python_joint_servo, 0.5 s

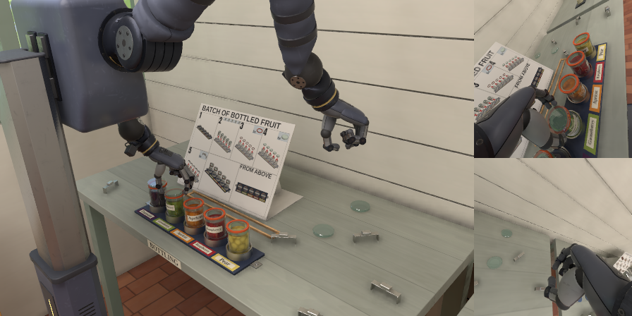R joints -9 132 -39 131 16 -26 126, 371 -471 321, 0 0 -100, 91 -42 0, 6, tips 18 32 106, 18 62 108, 6 43 74, -10 40 66, -21 39 59. L joints 53 32 -123 127 -7 -66 81, 251 29 106, 1 2 -100, -70 71 0, 58, tips 15 -7 124, 24 -80 125, 6 -81 125, -10 -42 56, -22 -41 51. Torso joints 920. Base. Camera -391 -964 700, 62 68 -40, 72 -69 -6
right.servo_j([-0.160, 2.297, -0.680, 2.288, 0.275, -0.446, 2.205])
right.gripper.move(0.006)
right.move_thumb(0.018, 0.032, 0.106)
right.move_index(0.018, 0.062, 0.108)
right.move_middle(0.006, 0.043, 0.074)
right.move_ring(-0.010, 0.040, 0.066)
right.move_little(-0.021, 0.039, 0.059)
left.servo_j([0.921, 0.558, -2.146, 2.214, -0.127, -1.157, 1.410])
left.gripper.move(0.058)
left.move_thumb(0.015, -0.007, 0.124)
left.move_index(0.024, -0.080, 0.125)
left.move_middle(0.006, -0.081, 0.125)
left.move_ring(-0.010, -0.042, 0.056)
left.move_little(-0.022, -0.041, 0.051)
torso.move(0.920)
base.move(0.000, 0.000, 0.000)

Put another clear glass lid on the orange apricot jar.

right.move_index(0.018, 0.063, 0.108)
right.move_middle(0.006, 0.043, 0.075)
right.move_little(-0.022, 0.039, 0.059)
left.servo_j([0.922, 0.558, -2.146, 2.215, -0.127, -1.158, 1.410])
left.gripper.move(0.069)
left.move_thumb(0.015, -0.005, 0.124)
left.move_index(0.024, -0.089, 0.125)
left.move_middle(0.006, -0.089, 0.125)
left.move_ring(-0.010, -0.040, 0.063)
left.move_little(-0.022, -0.040, 0.057)
